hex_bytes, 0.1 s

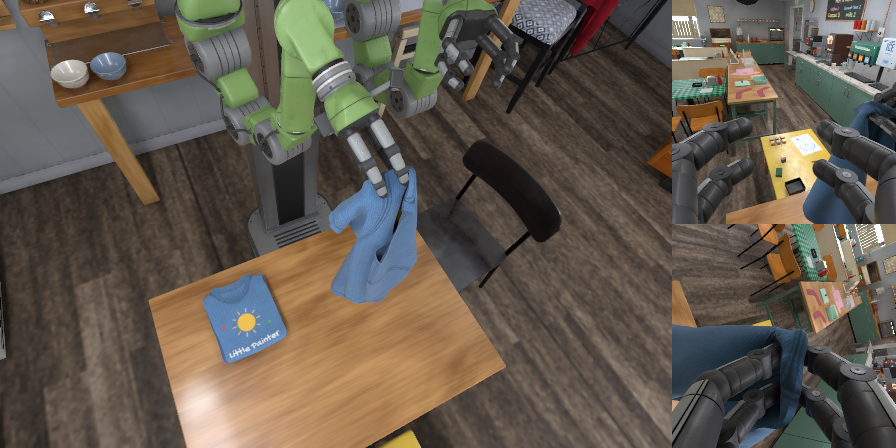R 110 457 341, 53 51 -68, -2 -79 -61, 0, tips 18 -5 148, 18 9 148, -18 8 149, -18 -7 148. L 264 403 524, 15 22 -96, -99 0 -15, 50, tips 19 33 147, 18 -33 147, -18 -33 147, -18 33 146. Base. Camera 1205, 6 86 50, 100 -6 0

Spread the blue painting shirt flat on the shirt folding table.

7F77ED8168297FD7A4FFF8008008008008008008008008008008008008008008008008008009A1800800800800800800800800800800800800800800800
